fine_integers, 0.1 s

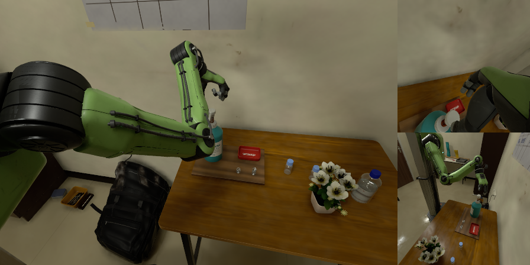R 521 -445 311, 0 0 -100, 35 -94 0, 60, tips 15 9 124, 24 84 126, 7 85 125, -10 40 66. Base. Camera -200 -377 729, 78 0 -62, -6 -100 -6
52146,-44510,31131,30903,5636,-1,5993,1509,949,12426,2378,8423,12560,675,8461,12537,-1023,3993,6645,0,0,0

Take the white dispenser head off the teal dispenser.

52092,-44512,30966,30907,5634,-22,5814,1515,1193,12426,2377,8231,12560,677,8215,12537,-1023,3993,6654,-1,0,-4
